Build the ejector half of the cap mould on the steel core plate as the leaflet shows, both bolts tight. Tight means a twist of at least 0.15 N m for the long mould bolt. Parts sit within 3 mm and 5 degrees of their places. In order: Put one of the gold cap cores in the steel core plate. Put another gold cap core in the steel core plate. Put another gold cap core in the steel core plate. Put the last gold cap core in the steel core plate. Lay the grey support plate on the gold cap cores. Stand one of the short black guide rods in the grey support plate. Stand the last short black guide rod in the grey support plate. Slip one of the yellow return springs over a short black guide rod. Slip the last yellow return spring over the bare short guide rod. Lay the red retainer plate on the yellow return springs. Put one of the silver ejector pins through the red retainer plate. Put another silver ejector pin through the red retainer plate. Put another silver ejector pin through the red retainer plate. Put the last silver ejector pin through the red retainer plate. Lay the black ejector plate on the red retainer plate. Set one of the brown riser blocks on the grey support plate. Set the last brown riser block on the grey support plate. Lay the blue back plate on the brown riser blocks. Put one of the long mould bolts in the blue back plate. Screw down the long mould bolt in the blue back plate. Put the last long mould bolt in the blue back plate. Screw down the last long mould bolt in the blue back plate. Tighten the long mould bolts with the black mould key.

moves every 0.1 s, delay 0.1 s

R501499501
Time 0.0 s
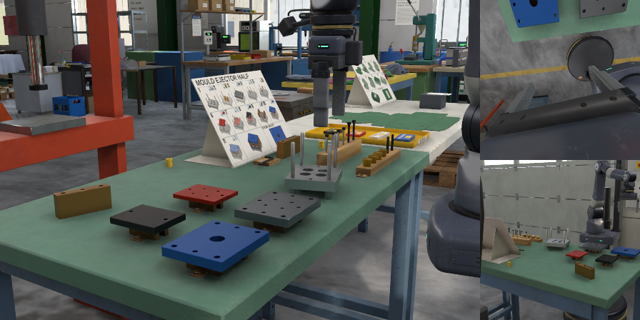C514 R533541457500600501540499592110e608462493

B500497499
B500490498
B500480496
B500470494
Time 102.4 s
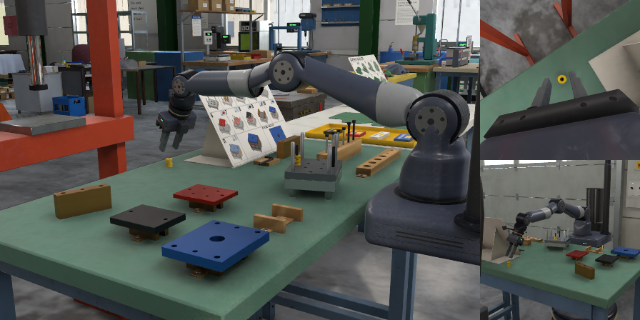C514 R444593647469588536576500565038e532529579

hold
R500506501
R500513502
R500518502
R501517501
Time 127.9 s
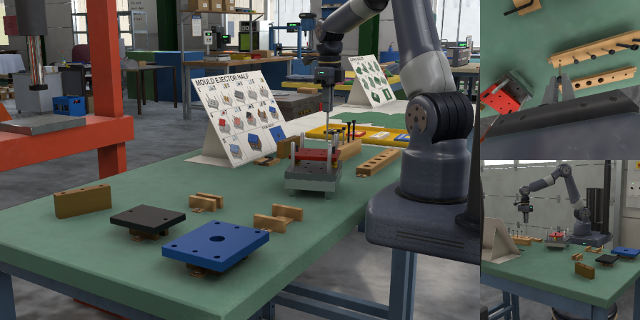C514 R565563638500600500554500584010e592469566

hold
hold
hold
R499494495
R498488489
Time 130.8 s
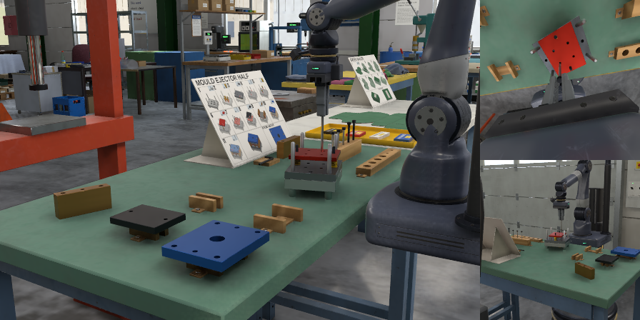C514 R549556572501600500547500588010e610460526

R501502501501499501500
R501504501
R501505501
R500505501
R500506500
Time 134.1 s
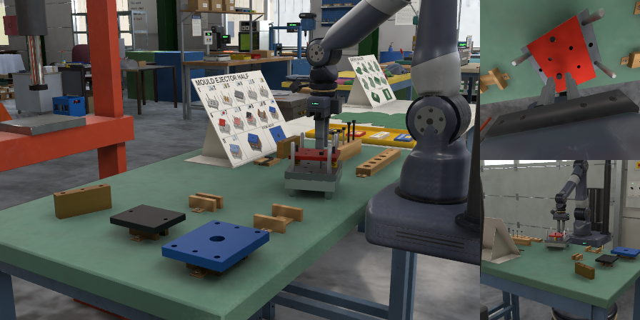C514 R549575573501600501546499589022e600460534

R511482544500501500500
R513491549500502499500
R514497552500502499500
R514500552500502500500
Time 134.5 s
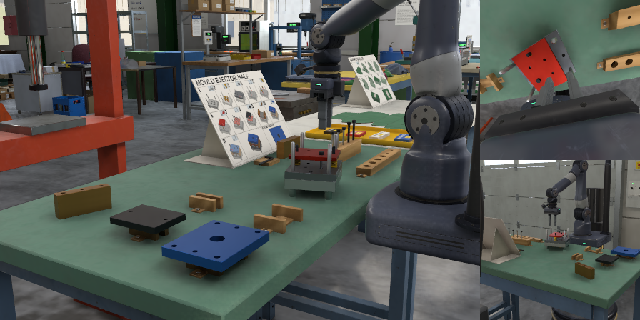C514 R555567591501600500548500588028e600461537

R514503552
R513505551501501500500
R513505552501502499500
R514506552
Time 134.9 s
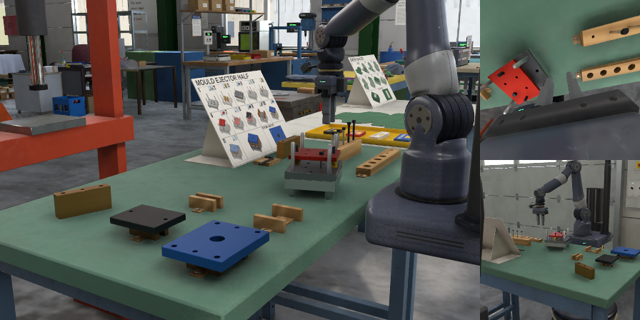C514 R561568613500600500550500587028e595463550

R514508551501502500500
R513510550
R512513549500502500500
R510515541
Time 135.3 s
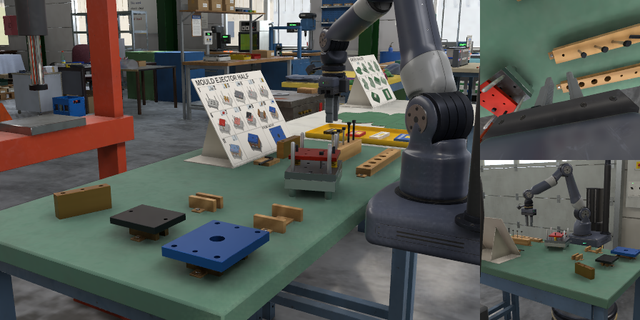C514 R567571635500600500552500585028e593469566

R507515527
R504511513
R502506504
R500501500
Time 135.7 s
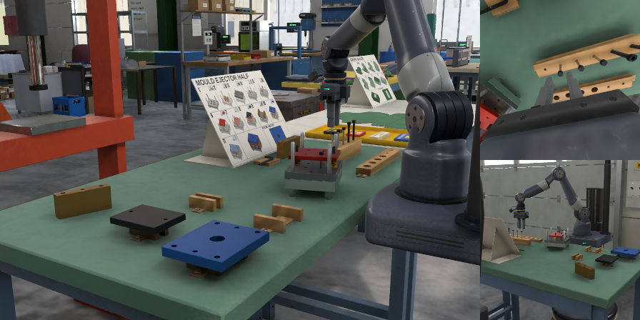C514 R571577648501600499553501585028e592475578

hold
hold
hold
hold
R500499498
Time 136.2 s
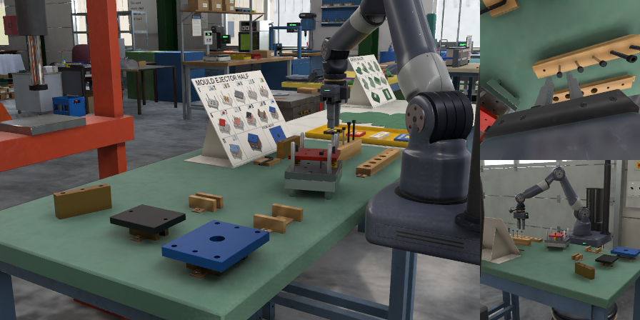C514 R571578648501600499553500585028e592475578

hold
hold
hold
R500504500
R500508501
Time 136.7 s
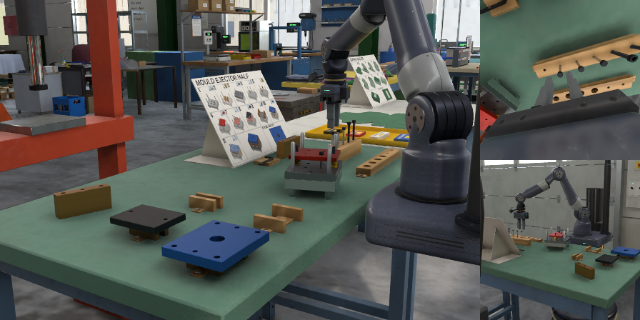C514 R571577648501600500553500585028e592475577

R500509500
R501508500
R501506499
R500504499
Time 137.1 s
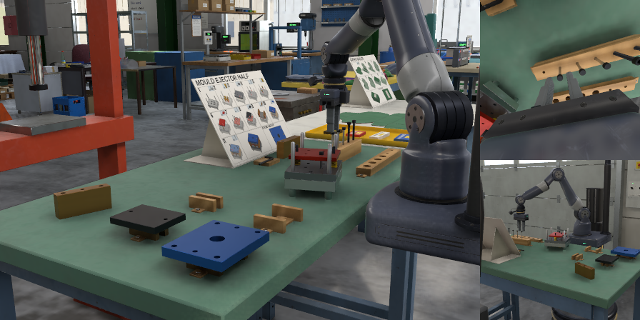C514 R571581648501600499553500585028e591476579

hold
R500500500
R501500500501500500472
hold
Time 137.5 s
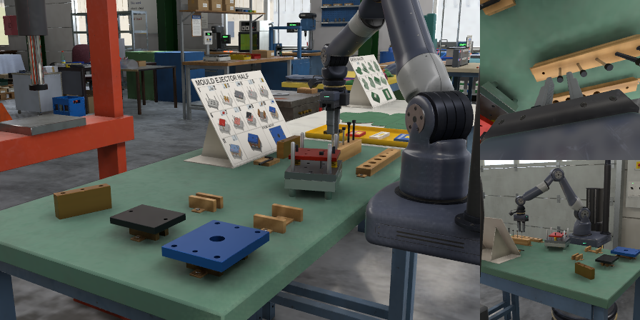C514 R571582648501600499553500585028e591477580

hold
hold
hold
hold
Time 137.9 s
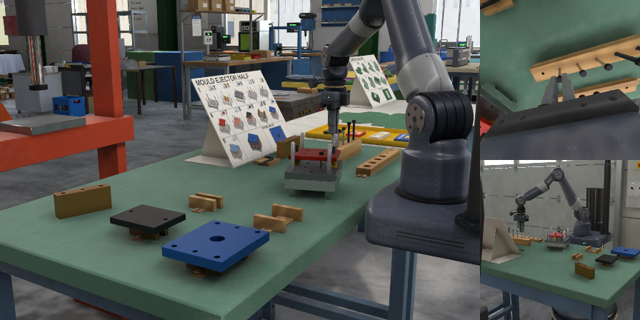C514 R571582648501600500553499585010e591476579

R500499499
R500495499
R500489500
R500480500
R500472499
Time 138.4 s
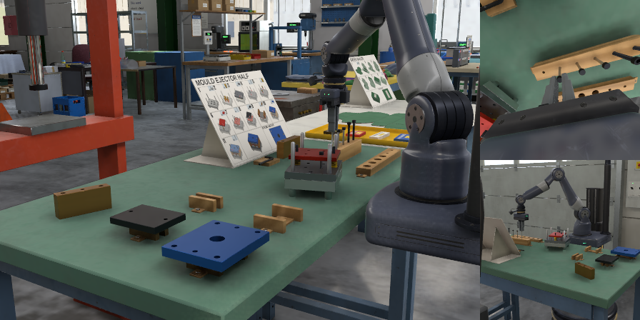C514 R571579648501600500553499585010e591476579

R501467499
R501467499
R500472500
R500481500
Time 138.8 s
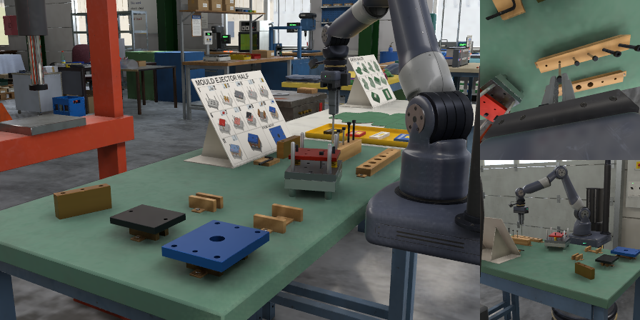C514 R571566648501600500553499585010e593472573

R500491500
hold
hold
hold
hold
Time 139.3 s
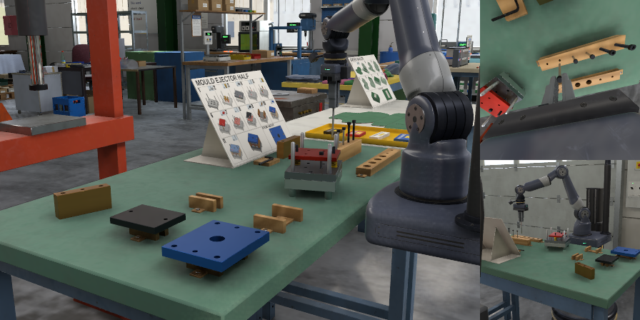C514 R571562648501600500553499585010e593472572

R499493495
R496488488
R491485475
R486486463499499500500
R483488456499498500500
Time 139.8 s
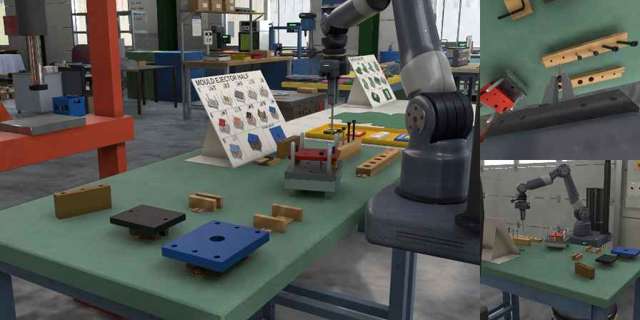C514 R569558643501600500554499584010e594469567

R483491454
R483493454500499500500
R482494454500498500500
R482495454
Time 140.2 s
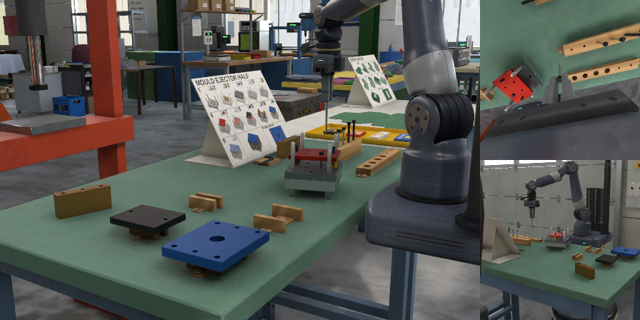C514 R561554624501600500552499586010e595464552

R482496454499498500500
R482497453
R482497453499498500500
R482498454
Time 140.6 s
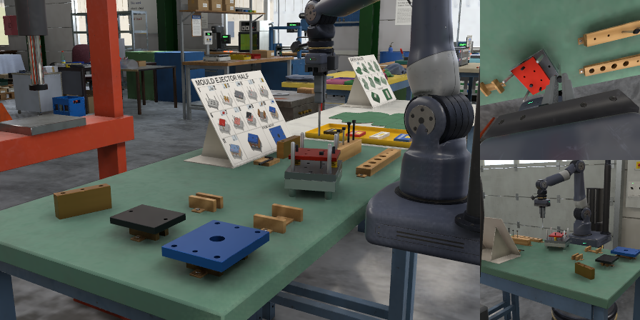C514 R552552604501600500549499587010e598461540

R482500454499499501500
R482503455499498501500
R483505457
R488509469500499500500
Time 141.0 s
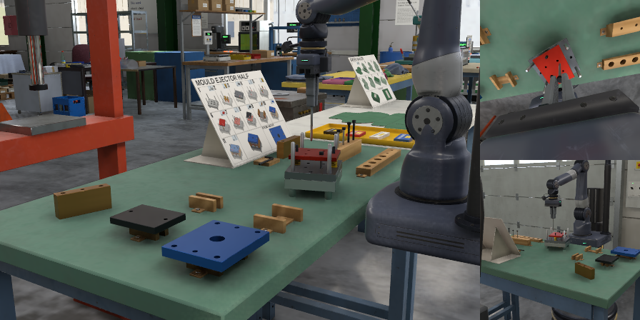C514 R544552584501600500547499588010e602460532

R493510483
R497507494
hold
R500500500
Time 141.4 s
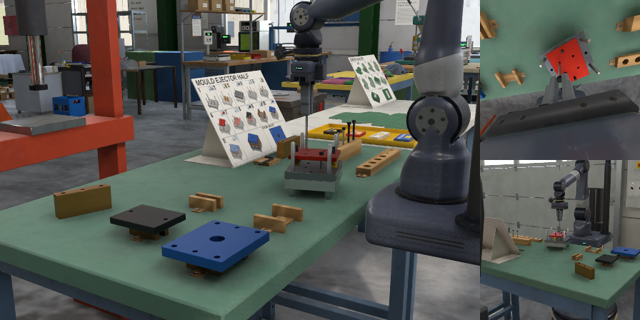C514 R540556575501600501546499589010e603460531

hold
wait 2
R501500501
R501500502
hold
